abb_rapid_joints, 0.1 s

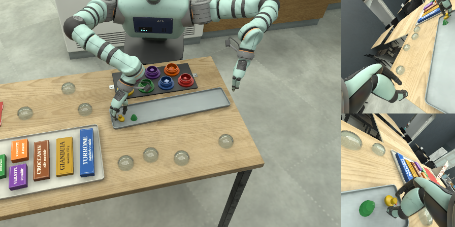R joints 126 44 -98 84 -138 103 -105, 678 -107 829, 0 0 -100, 77 -64 0, 18, tips 13 18 104, 13 60 105, 5 36 62. L joints 135 100 -100 105 118 -69 38, 597 338 932, 0 0 -100, -97 26 0, 8, tips 13 -25 105, 13 -54 106, 5 -37 62. Torso joints 73. Base. Camera 1514 69 1822, -65 2 -76, -1 100 3
T_ROB_R: MoveAbsJ [126.3,44.3,-97.7,83.7,-138.3,103.5,-105.4], vmax, fine, tool0;
T_ROB_R: g_MoveTo 17.7;
T_ROB_R: Set_thumb [13.1,17.9,104.3];
T_ROB_R: Set_index [13.2,60.3,104.9];
T_ROB_R: Set_middle [5.2,36.2,61.9];
T_ROB_L: MoveAbsJ [134.9,99.9,-99.7,105.1,117.6,-68.6,38.0], vmax, fine, tool0;
T_ROB_L: g_MoveTo 8.0;
T_ROB_L: Set_thumb [13.0,-24.7,104.7];
T_ROB_L: Set_index [12.9,-54.1,105.7];
T_ROB_L: Set_middle [5.1,-36.6,62.2];
Set_torso [73.0];
Set_base [0.0,0.0,0.0];

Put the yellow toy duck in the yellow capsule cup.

T_ROB_R: g_MoveTo 16.3;
T_ROB_R: Set_thumb [13.1,20.3,104.3];
T_ROB_R: Set_index [13.2,58.9,104.9];
T_ROB_R: Set_middle [5.8,36.3,62.1];
T_ROB_L: g_MoveTo 8.5;
T_ROB_L: Set_thumb [12.9,-24.6,104.7];
T_ROB_L: Set_index [12.6,-54.4,105.6];
T_ROB_L: Set_middle [5.1,-36.7,61.9];
